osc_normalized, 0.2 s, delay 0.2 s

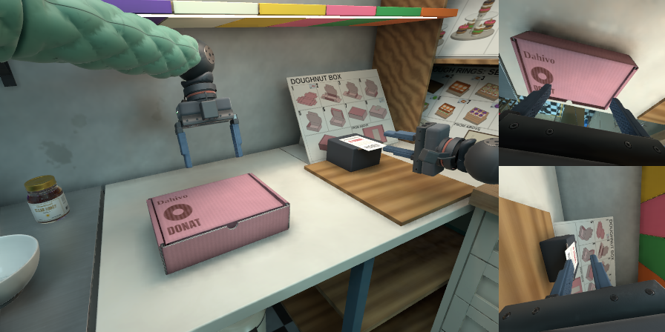R 691 -471 125, 100 -1 -7, 7 9 99, 30. L 829 -44 145, -37 4 -93, -10 -99 0, 104. Base. Camera 335 164 354, 78 -47 -40, -53 -85 -4

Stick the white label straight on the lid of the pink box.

[-0.013, -0.035, -0.054, 0.047, 0.043, -0.051, 0.46, 0.000, 0.000, 0.000, 0.000, 0.000, 0.000, -0.89, 0.000, 0.000, 0.000]
